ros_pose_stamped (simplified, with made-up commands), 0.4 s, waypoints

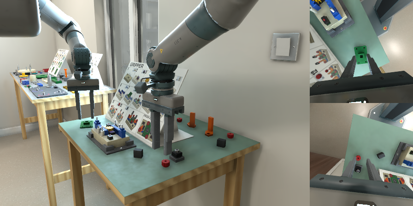R 388 -268 57, 0 1 -100, -10 99 1, 41. L 321 206 43, 0 0 -100, -93 37 0, 42. Base. Camera -1 -801 367, 55 80 -25, 83 -56 0
right_pose: {position: {x: 0.3882, y: -0.2679, z: 0.0565}, orientation: {x: -0.051, y: 0.999, z: 0.003, w: 0.001}}
right_gripper: {position: 0.0406}
left_pose: {position: {x: 0.3210, y: 0.2062, z: 0.0428}, orientation: {x: -0.559, y: 0.829, z: 0.000, w: 0.000}}
left_gripper: {position: 0.0416}
base: {forward: 0.0000, left: 0.0000, turn_left: 0.000}

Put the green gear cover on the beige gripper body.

right_pose: {position: {x: 0.3922, y: -0.2811, z: 0.0428}, orientation: {x: -0.091, y: 0.996, z: 0.003, w: 0.000}}
left_pose: {position: {x: 0.3211, y: 0.2066, z: 0.0426}, orientation: {x: -0.559, y: 0.829, z: 0.000, w: 0.000}}
base: {forward: 0.0001, left: -0.0001, turn_left: 0.000}
